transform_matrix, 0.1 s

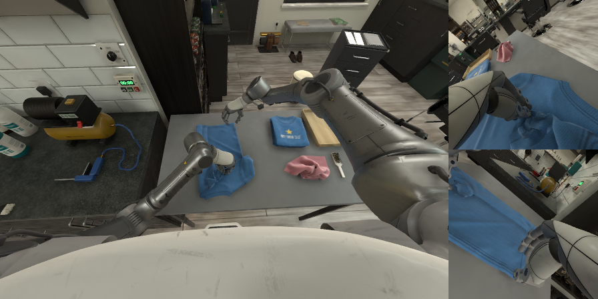R 711 -80 51, -1 7 -100, -10 99 7, 35, tips 14 25 134, 25 76 135, 6 77 135, -12 77 131. L 419 -25 27, -1 0 -100, 0 100 0, 0, tips 18 -45 136, 26 -56 136, 7 -53 136, -11 -52 132. Base. Camera 126 -4 680, 54 -3 -84, -5 -100 0
right matrix: -0.995 -0.104 -0.010 0.711 -0.104 0.992 0.068 -0.080 0.003 0.069 -0.998 0.051; gripper: 0.035; thumb: 0.014 0.025 0.134; index: 0.025 0.076 0.135; middle: 0.006 0.077 0.135; ring: -0.012 0.077 0.131
left matrix: -1.000 0.004 -0.005 0.419 0.004 1.000 0.003 -0.025 0.005 0.003 -1.000 0.027; gripper: 0.000; thumb: 0.018 -0.045 0.136; index: 0.026 -0.056 0.136; middle: 0.007 -0.053 0.136; ring: -0.011 -0.052 0.132
base: 0.000 0.000 0.000

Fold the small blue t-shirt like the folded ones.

right gripper: 0.036; middle: 0.006 0.078 0.135
left matrix: -1.000 0.004 -0.005 0.419 0.004 1.000 0.003 -0.026 0.005 0.003 -1.000 0.030; thumb: 0.020 -0.058 0.131; index: 0.024 -0.049 0.133; middle: 0.006 -0.048 0.133
